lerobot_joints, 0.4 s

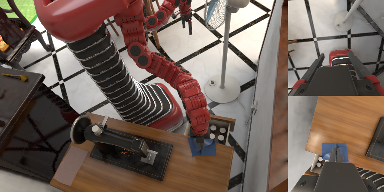R joints 119 13 -30 17 -53 -35 23, 114 -715 818, -9 -17 -98, -85 53 -2, 2. L joints 0 7 -30 27 -68 -39 -17, 500 61 774, 0 0 -100, 0 -100 0, 80. Torso joints 655. Camera -41 -1014 1811, 3 58 -81, 88 -40 -26
{"right_j1.pos": 119.2, "right_j2.pos": 13.1, "right_j3.pos": -30.3, "right_j4.pos": 17.1, "right_j5.pos": -52.7, "right_j6.pos": -35.3, "right_j7.pos": 22.9, "right_grip.pos": 3, "left_j1.pos": 0.2, "left_j2.pos": 6.7, "left_j3.pos": -30.4, "left_j4.pos": 26.7, "left_j5.pos": -67.6, "left_j6.pos": -39.2, "left_j7.pos": -16.8, "left_grip.pos": 100, "t1.pos": 655.2}

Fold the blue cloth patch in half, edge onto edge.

{"right_j1.pos": 101.8, "right_j2.pos": 10.1, "right_j3.pos": -29.1, "right_j4.pos": 23.4, "right_j5.pos": -65.9, "right_j6.pos": -33.8, "right_j7.pos": 13.9, "right_grip.pos": 7, "left_j1.pos": 0.2, "left_j2.pos": 6.7, "left_j3.pos": -30.4, "left_j4.pos": 26.7, "left_j5.pos": -67.6, "left_j6.pos": -39.2, "left_j7.pos": -16.8, "left_grip.pos": 100, "t1.pos": 655.5}
